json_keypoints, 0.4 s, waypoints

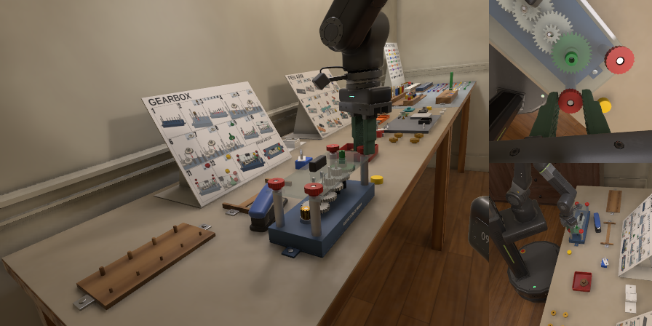R 279 -299 114, 0 1 -100, 32 -95 0, 26. Base. Camera 438 336 287, 14 -95 -28, -99 -11 -12
{"arm": {"points": [278.2, -299.5, 233.8, 271.3, -276.9, 113.9, 286.2, -320.8, 113.7]}, "base": [0.0, 0.0, 0.000]}

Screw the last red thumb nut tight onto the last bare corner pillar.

{"arm": {"points": [277.5, -299.5, 234.2, 269.9, -270.8, 114.4, 286.2, -326.8, 114.1]}, "base": [0.1, 0.0, 0.000]}
